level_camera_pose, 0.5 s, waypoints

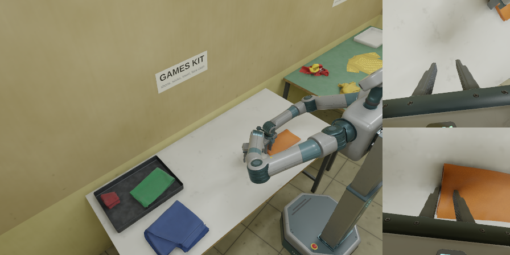R 467 1609 1380, 10 99 7, 79 -12 60, 36. L 296 1491 1201, -8 99 11, 100 8 5, 50. Base. Camera 1625, -4 70 72, 100 6 0
R617902595510599507579488560036 L574873550492599511600508505050 B500500500

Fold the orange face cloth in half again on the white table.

R618903596510599507579488560029
